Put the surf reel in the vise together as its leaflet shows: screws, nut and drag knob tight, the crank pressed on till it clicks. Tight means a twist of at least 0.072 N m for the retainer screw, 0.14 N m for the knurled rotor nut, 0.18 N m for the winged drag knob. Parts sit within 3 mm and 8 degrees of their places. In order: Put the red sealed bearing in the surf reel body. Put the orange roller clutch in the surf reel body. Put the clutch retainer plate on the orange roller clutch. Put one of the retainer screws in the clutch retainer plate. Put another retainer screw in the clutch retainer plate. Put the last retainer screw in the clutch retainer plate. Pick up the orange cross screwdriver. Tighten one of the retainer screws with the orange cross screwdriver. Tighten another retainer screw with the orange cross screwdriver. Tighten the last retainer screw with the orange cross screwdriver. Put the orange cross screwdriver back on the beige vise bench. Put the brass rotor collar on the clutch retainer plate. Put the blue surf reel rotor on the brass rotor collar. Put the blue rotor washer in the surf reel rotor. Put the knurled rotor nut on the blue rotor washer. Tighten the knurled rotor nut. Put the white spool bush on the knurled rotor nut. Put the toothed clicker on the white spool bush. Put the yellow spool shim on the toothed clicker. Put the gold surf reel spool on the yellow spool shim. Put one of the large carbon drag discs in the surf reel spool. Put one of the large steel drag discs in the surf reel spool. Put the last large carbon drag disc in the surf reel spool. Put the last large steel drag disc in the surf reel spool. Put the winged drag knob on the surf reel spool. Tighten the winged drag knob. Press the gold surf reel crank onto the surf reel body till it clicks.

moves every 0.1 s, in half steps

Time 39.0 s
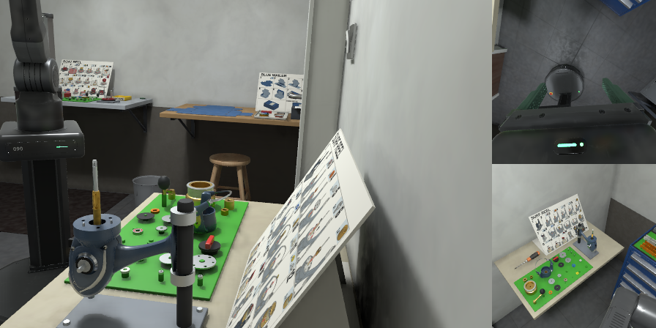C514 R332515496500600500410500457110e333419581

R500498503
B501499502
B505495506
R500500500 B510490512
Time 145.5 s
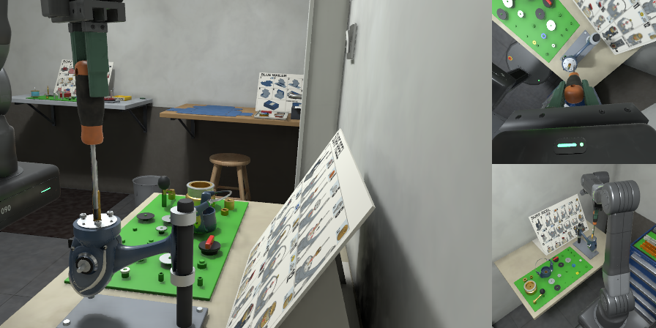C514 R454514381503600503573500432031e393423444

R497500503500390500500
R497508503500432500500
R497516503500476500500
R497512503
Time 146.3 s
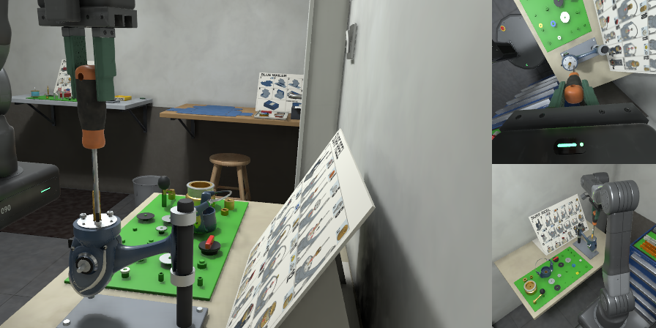C514 R454515381503600503584499446031e394424443

R502508501502616501500
R500508500502618501500
R500508500502618501500
R498508499502616501500
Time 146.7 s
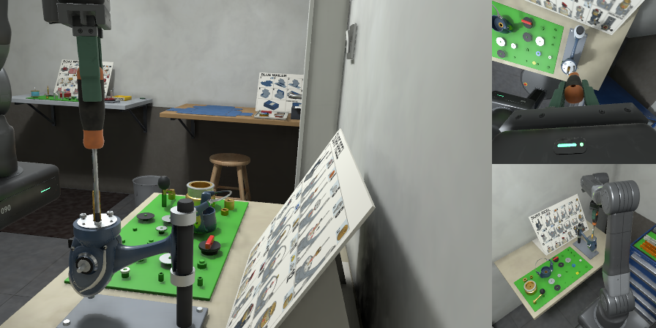C514 R454516380504600500514500401031e394424444

R497508500500616500500
R497506500500618500500
R497508500500618500500
R497508500502618501500
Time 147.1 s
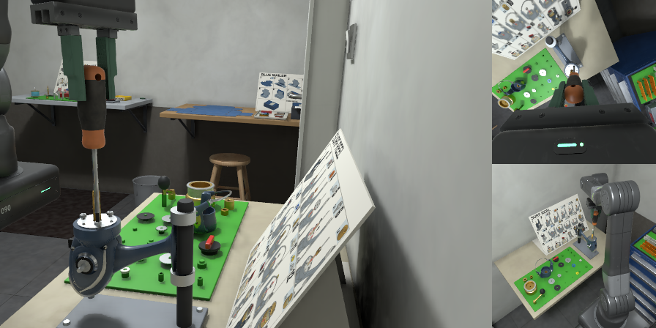C514 R454516380503600497433500425031e393423444

R497508500502618501500
R497508500500618500500
R494508500500616500500
R494508500500616500500
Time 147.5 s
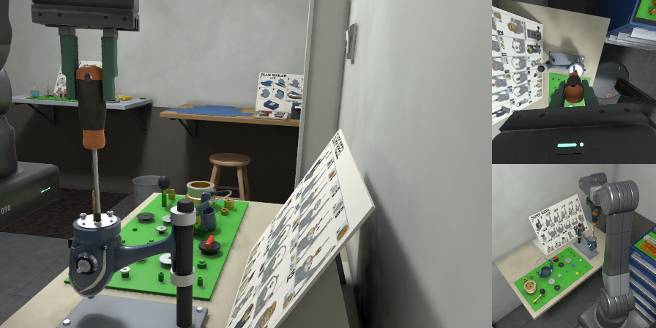C514 R454516379500600496400500502031e394423444

R496508502500618500500
R496508502500618500500
R496508502500618500500
R497508503500618500500
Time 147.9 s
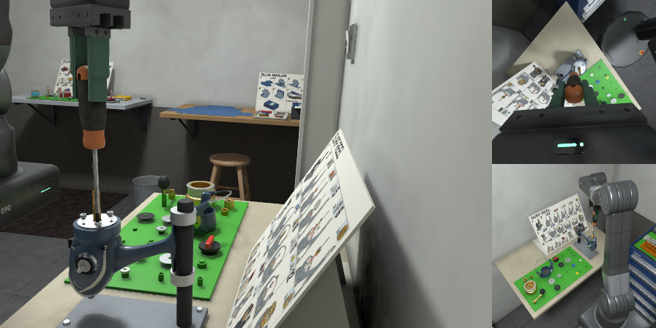C514 R453516380497600498437500578031e395424444

R496508505500618500500
R496508505500618500500
R496508505500618500500
R497506503502604501500
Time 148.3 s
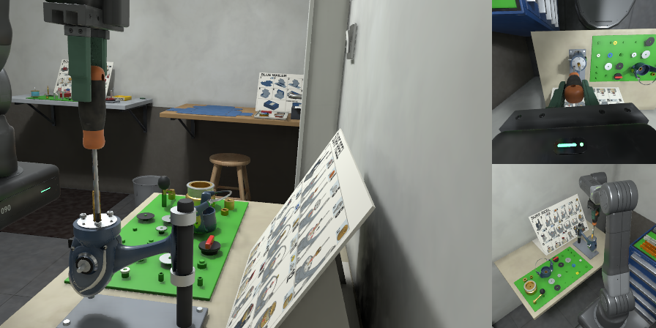C514 R453516380497600501517500598031e395424443

R499500502500534503500
R497492500499458502500
R497490500499410502500
R496492499499390502500
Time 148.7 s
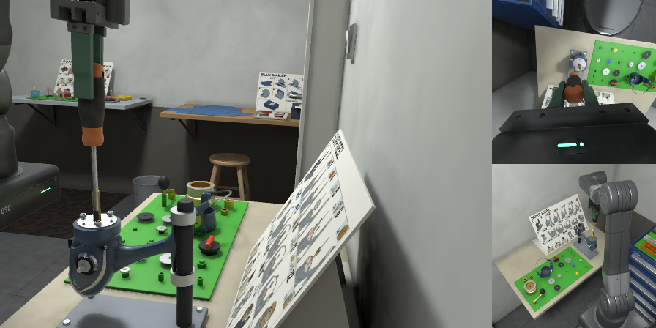C514 R453515380496600499482500598031e395424443

R498498499500384500500
R500498500501382498500
R503498500500382500500
R502498501500382500500
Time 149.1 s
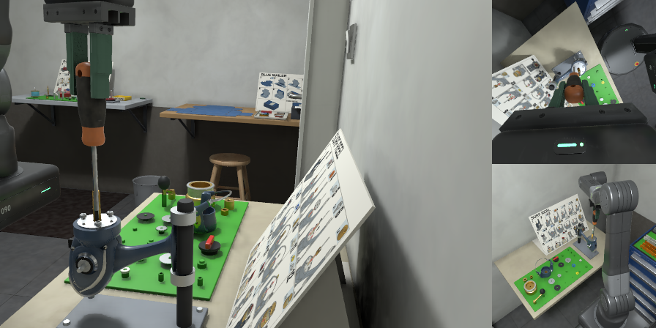C514 R453515379498600496412500548031e394424444

R502498501500382500500
R500498500500382500500
R500498503500382500500
R500498503500382500500
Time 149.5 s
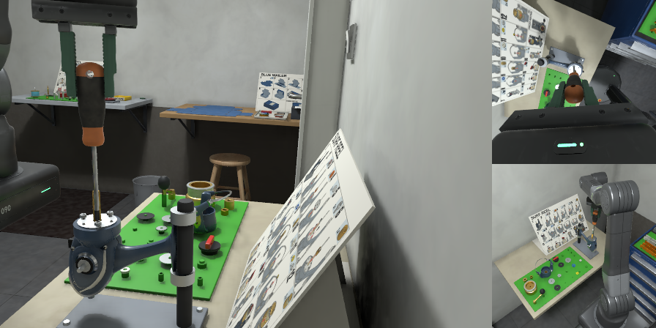C514 R454515379501600496407500462031e393423445

R502496504500382500500
R502496504500382500500
R500496506500382500500
R500498506500382500500
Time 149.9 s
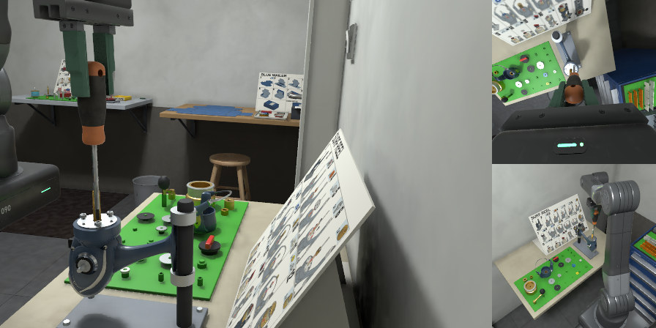C514 R454514380504600499471500404031e393423444

R498498506500382500500
R498500506500382500500
R498498506500382500500
R499498504500382500500
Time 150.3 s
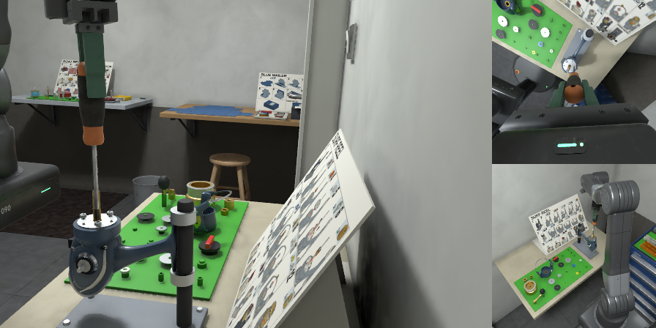C514 R454514381503600502556500417031e394423444

R497498503500382500500
R496500502500390500500
R497508503498432499500
R497514503498476499500
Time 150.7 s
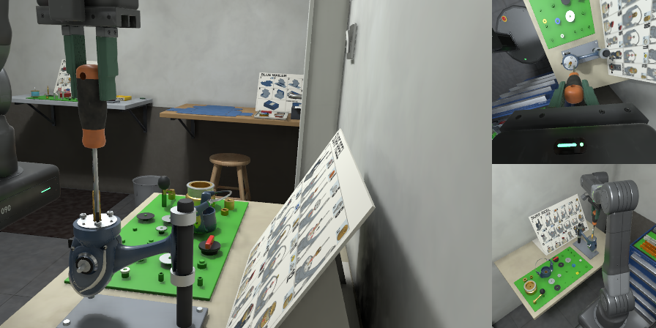C514 R454516381502600503594500467031e395424443

R497510503
hold
R499508502502500501500
hold
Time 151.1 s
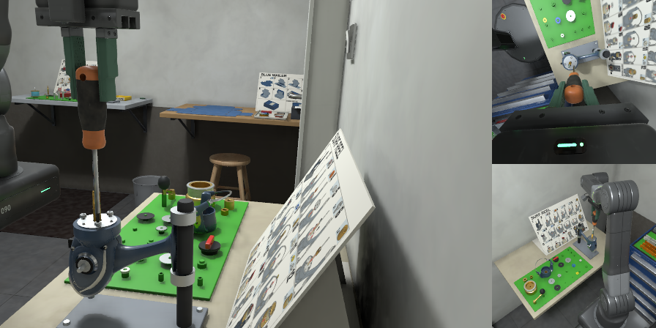C514 R454516381502600503595499468031e395424443

hold
R500506503500548500500
R500506503500598500500
R502506501500616500500
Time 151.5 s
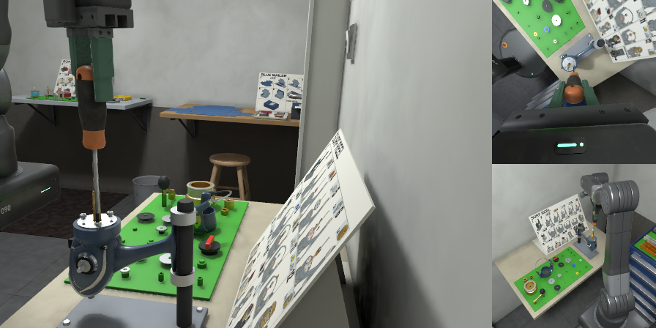C514 R454516381503600502571499429031e394424443

R500506500503616500500
R498506499503616500500
R498506499500618500500
R497506500500618500500
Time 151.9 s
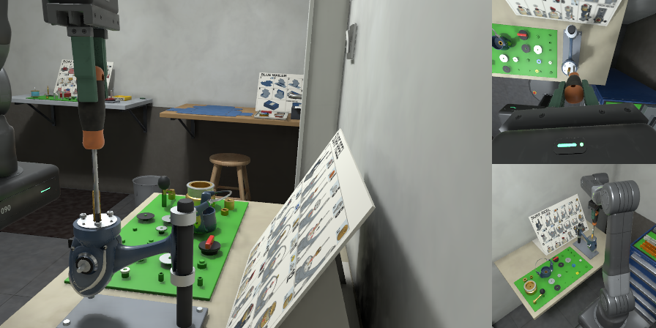C514 R454516380504600499492499400031e394423444

R497506500500616500500
R497506500502616501500
R497506500502618501500
R497506500500618500500
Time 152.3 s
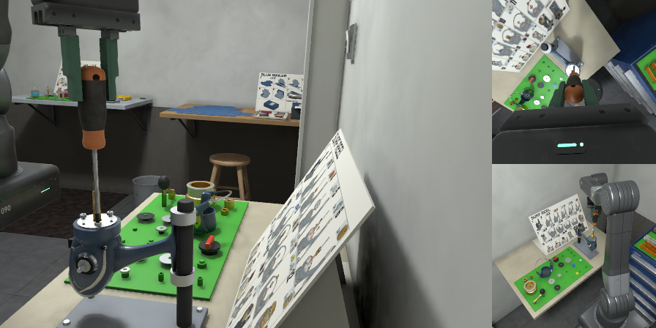C514 R454516380502600496419499441031e394423444

R496506502500618500500
R494506500501618498500
R494506500501616498500
R496506502500616500500
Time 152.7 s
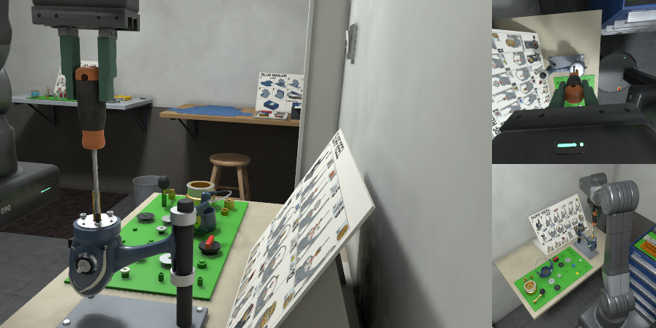C514 R453516379499600496403500523031e394423444

R496506502502618501500
R496506502500618500500
R495506503500618500500
R496506505500618500500
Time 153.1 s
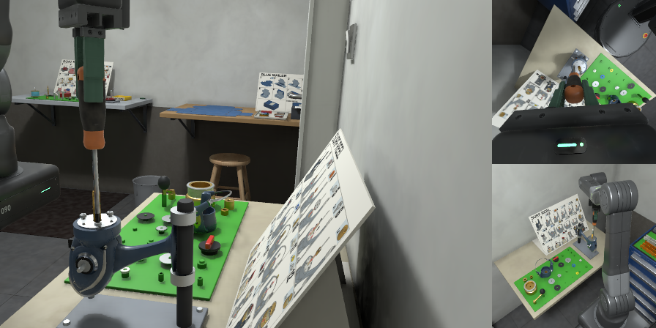C514 R453516380497600499455500589031e395424444

R496506505500618500500
R499506504502616501500
R499504504502604501500
R497496503499534502500
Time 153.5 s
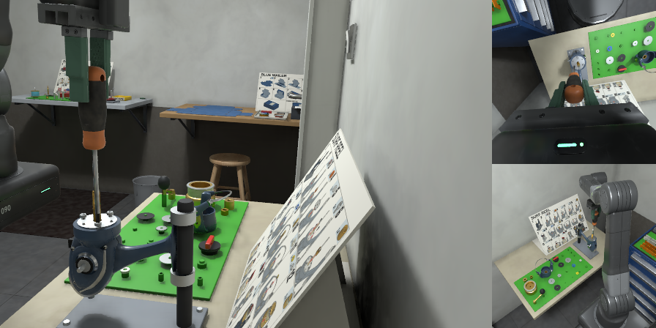C514 R453516380497600502528499596031e395424443

R497490500499458502500
R498488499499412502500
R498492499500390500500
R498496499500382500500
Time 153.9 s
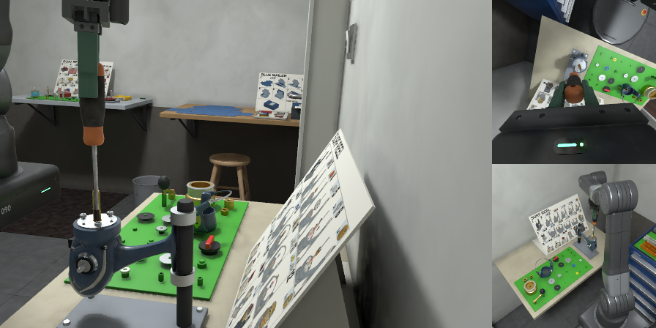C514 R453514380496600499461500592031e395424444

R498498499500382500500
R500498500500384500500
R502496501500382500500
R502496501500382500500
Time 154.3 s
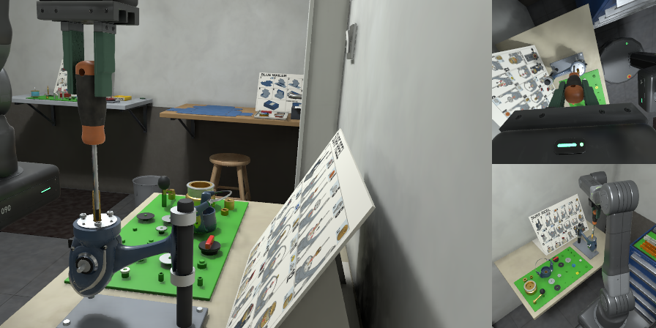C514 R453514379499600496404500528031e394423444

R502498501500382500500
R502498504500382500500
R500498506500382500500
R502498504500382500500
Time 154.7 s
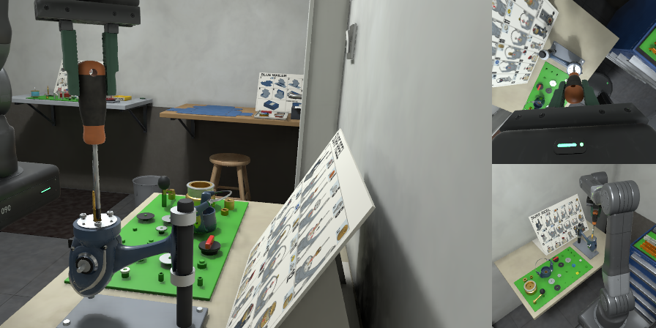C514 R454514380502600497418500443031e393423445

R500498503500382500500
R500498503500382500500
R499498504500382500500
R499498504500382500500
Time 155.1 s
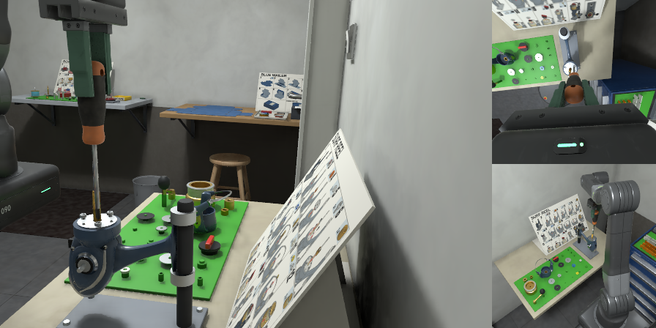C514 R454514380504600500493500400031e393423444

R498498506498382499500
R496498505498382499500
R496498505500382500500
R496498505500382500500
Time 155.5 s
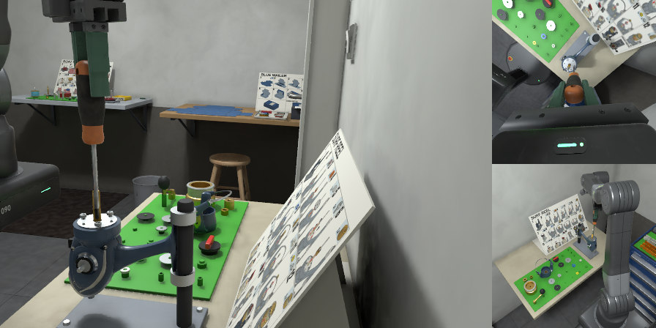C514 R454514381503600503573500432031e394424443

R496500505500390500500
R496508502500430500500
R497514500
R496510502
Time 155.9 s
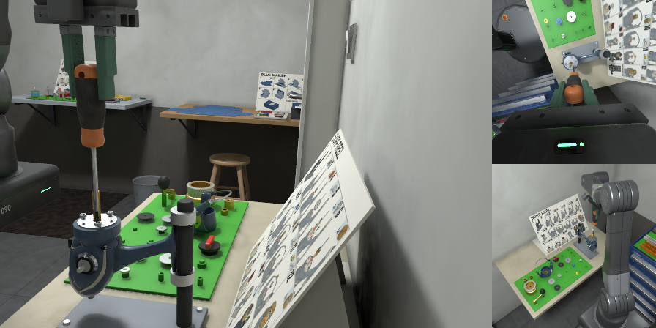C514 R454515381502600504595500467031e395424443

R497510503
hold
hold
R502510501500548500500
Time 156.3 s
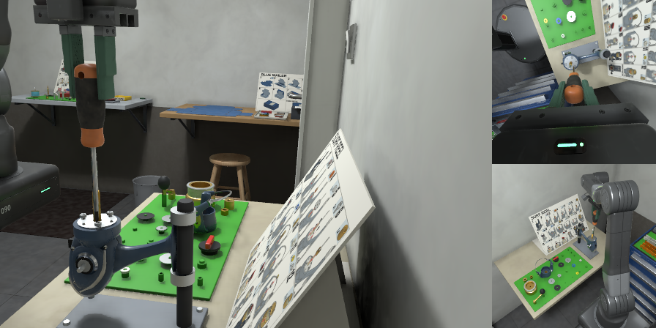C514 R454515381502600504595500467031e394424443

R502510501500596500500
R502510501499616502500
R501510498499618502500
R500510497500618500500
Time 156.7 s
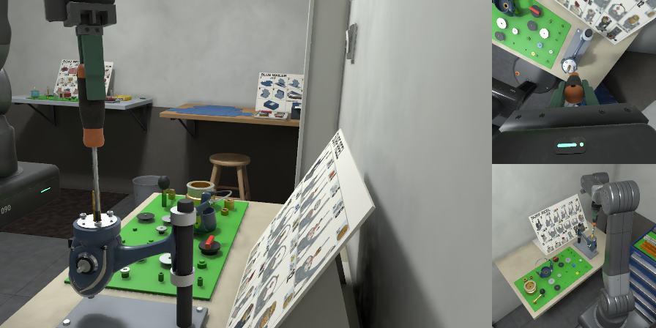C514 R454515381504600501535500406031e394424444

R500510497500616500500
R498510499499616502500
R498510499499618502500
R497510497499618502500
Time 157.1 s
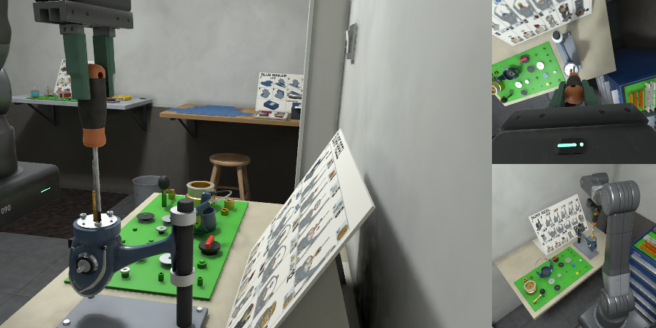C514 R454515380504600498451500413031e393423444

R496510499500618503500
R496510499500618503500
R494510500500618503500
R493510502502616501500
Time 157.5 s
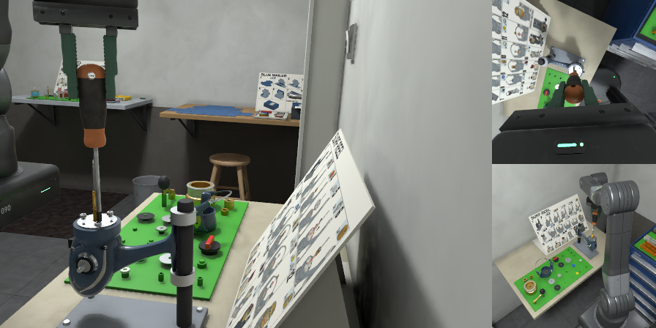C514 R454515379501600496402500481031e394423444

R492510503502616501500
R495512503502618501500
R496512505503618503500
R496512505503618503500
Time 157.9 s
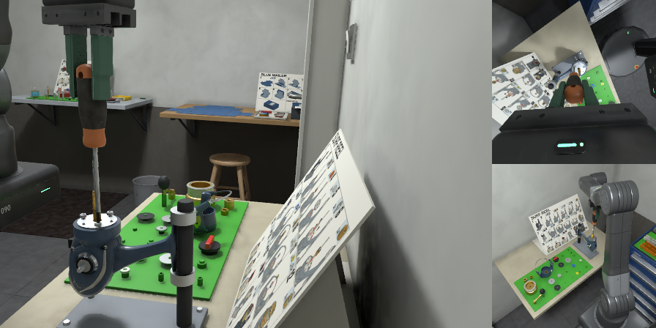C514 R453515379498600497422501562031e394424444

R498512506502618501500
R498512506502618501500
R496510505503618500500
R496510505503616500500
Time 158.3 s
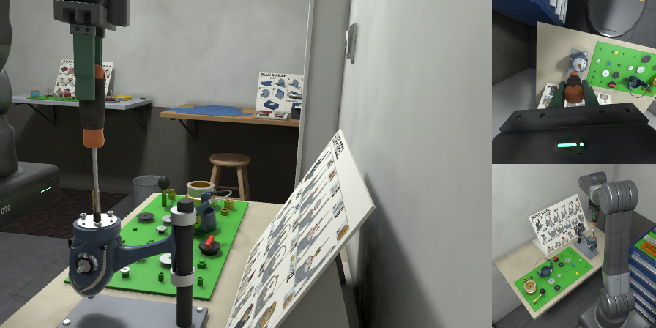C514 R453515380497600500497500600031e395424443

R498508506503604500500
R499502504502536501500
R497494503502458501500
R497492500502410501500
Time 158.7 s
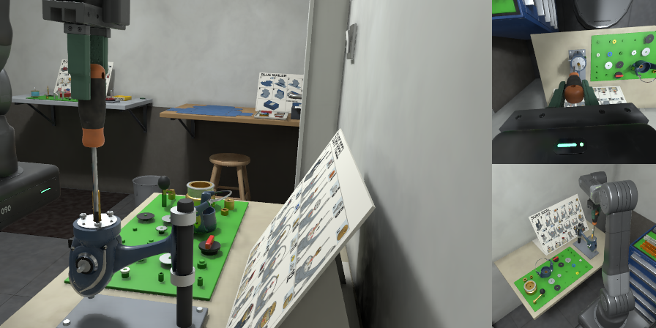C514 R453515380496600501512500599031e395424443

R498492499500390500500
R500496500500384500500
R500498500500382500500
R500498500501382498500
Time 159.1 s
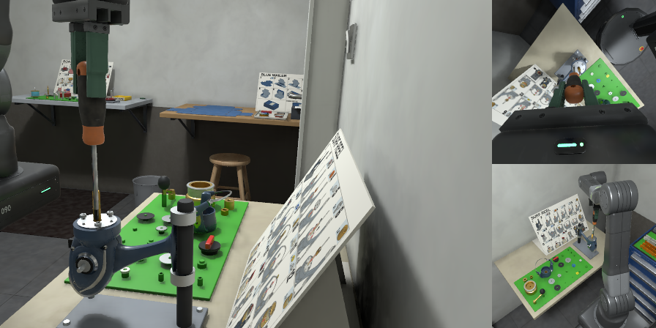C514 R453514380497600497425499566031e395424444

R500498500501382498500
R502498501500382500500
R502498501500382500500
R503498503500382500500
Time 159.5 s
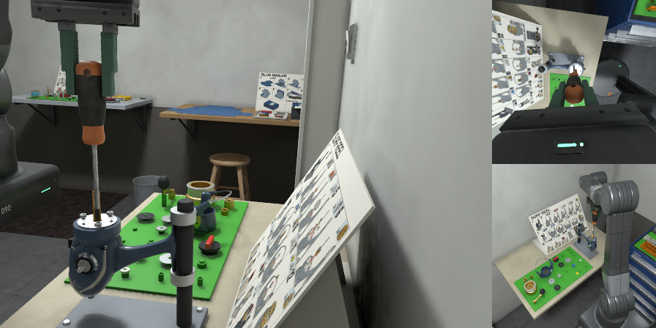C514 R454514379500600497401500484031e394423444

R500500503500382500500
R499498504500382500500
R499498504500382500500
R500498506500382500500
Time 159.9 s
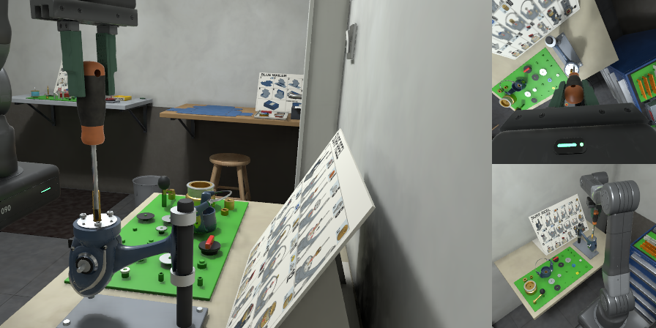C514 R454514380503600498450500413031e393423444

R499498507500382500500
R498498506500382500500
R499498504500382500500
R499498504500382500500
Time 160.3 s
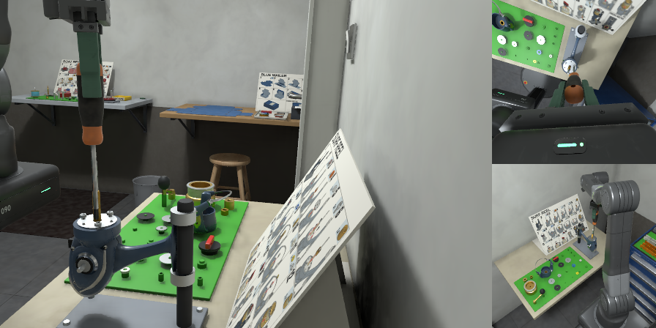C514 R454514381503600501536500407031e393423444

R496498505501382498500
R496498505501382498500
R497500503498390499500
R497508503498430499500
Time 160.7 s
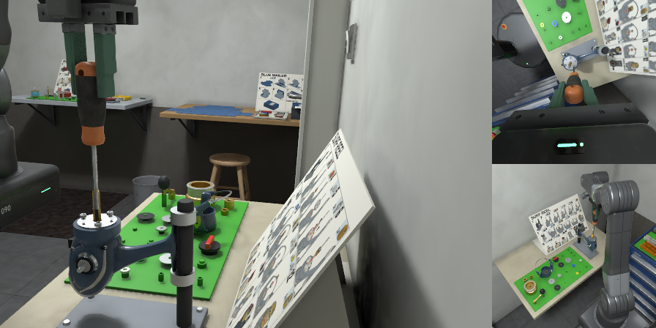C514 R454515381502600503593500463031e394424443

R497514503500484500500
R499510502500546500500
R502512501500594500500
R503510500500614500500
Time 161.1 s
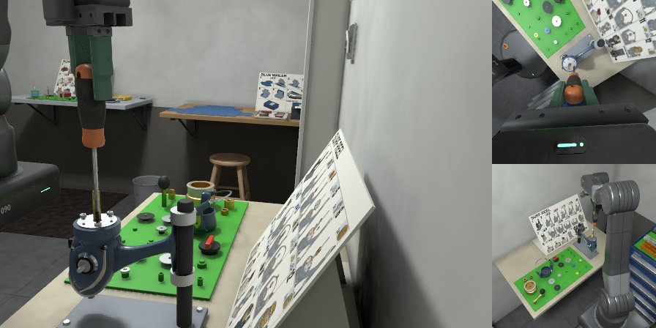C514 R454515381503600502570499429031e394424443

R501510498502618501500
R501510498502620501500
R498510499500622500500
R497510500500620500500
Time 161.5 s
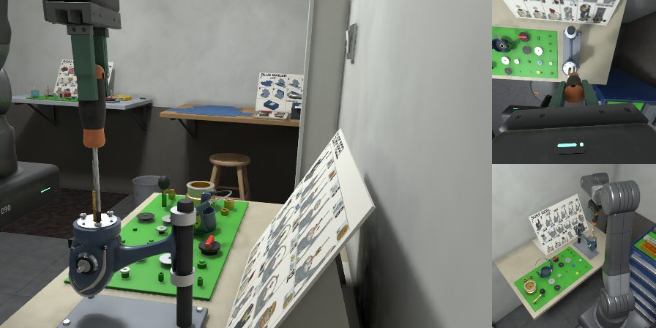C514 R454515380505600499489500401031e393423444

R496510499502620501500
R497510497502620501500
R496510499502612501500
R496510502500572503500
